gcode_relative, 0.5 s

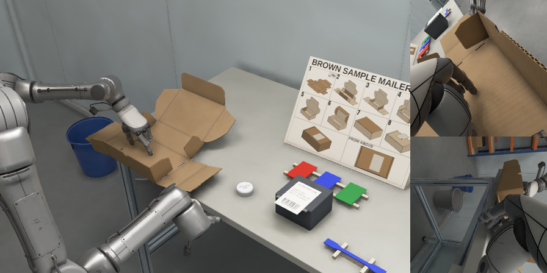R 505 -326 796, 75 7 -65, -5 100 4, 104, tips 9 -10 133, 25 112 135, 6 113 135, -11 114 132. L 592 45 817, 9 -1 -100, -3 100 -1, 55, tips 11 -1 133, 14 -99 135, 7 -47 79, -10 -44 70. Base. Camera -249 -1177 1846, 56 60 -57, 69 -72 -8

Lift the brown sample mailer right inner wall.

T1 G91 G1 X21.4 Y38.3 Z64.8 A7.1 B14.0 C6.5 S103.7
T1 M100 (ring) -0.5 -0.8 -1.1
T2 G91 G1 X0.0 Y0.0 Z0.0 A0.0 B0.0 C0.0 S52.5
